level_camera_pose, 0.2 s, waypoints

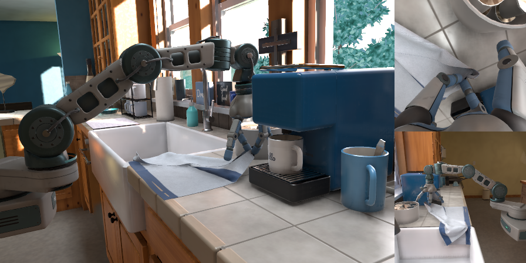R 147 217 929, 7 100 1, 71 -4 -70, 0, tips 0 -7 159, 107 0 151, 0 12 159, -108 0 151. Camera 285, -1 17 99, 100 5 0
R537554482507600501571496430000t500500500i500500500m500500500r500500500

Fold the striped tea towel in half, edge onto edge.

R534551481507600501578495437000t500508496i501500500m500490495
